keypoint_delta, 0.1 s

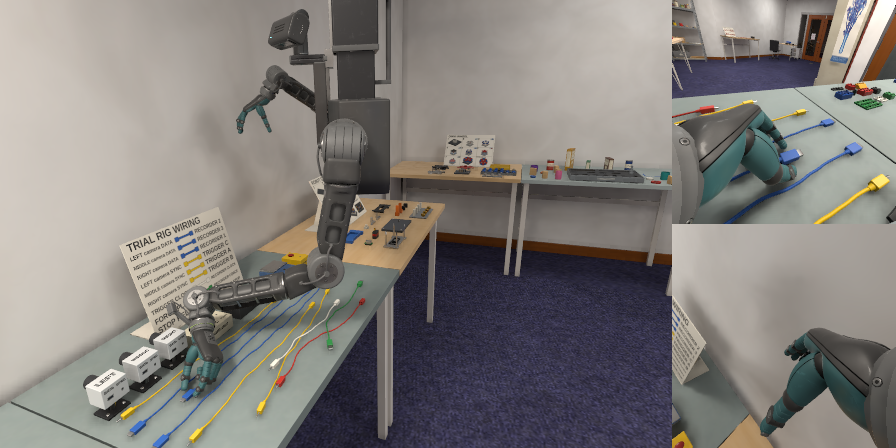R -328 129 1665, 0 100 0, -100 0 3, 96, tips 15 -12 123, 21 106 124, 4 106 125, -13 107 122. L -375 665 821, -33 77 -54, -83 4 56, 17, tips 15 -24 124, 15 -69 125, 6 -44 74, -10 -40 66. Base. Camera 681, -1 30 95, 100 4 0

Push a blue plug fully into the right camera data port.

R500500500 L500504499503499499496500504t500500500i500500500m500500500r500500501 B500500500
